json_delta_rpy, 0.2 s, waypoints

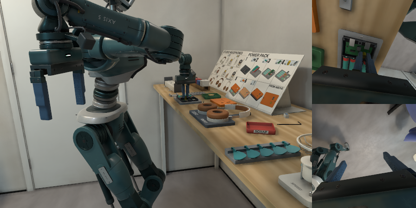R 163 -572 1075, 0 0 -100, 0 -100 0, 110. L 266 379 889, 0 0 -100, -90 -44 0, 10. Base. Camera 499 -1011 1200, -28 93 -24, 96 27 -4

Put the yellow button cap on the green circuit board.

{"right": {"position": {"x": 0.6, "y": 0.5, "z": 0.5}}, "left": {"position": {"x": 2.1, "y": -2.8, "z": -3.0}, "rotation": {"roll": 0.1, "pitch": -0.2, "yaw": 0.0}, "grip": 0.00}, "base": {"forward": 0.0, "left": -0.2, "turn_left": 0.0}}
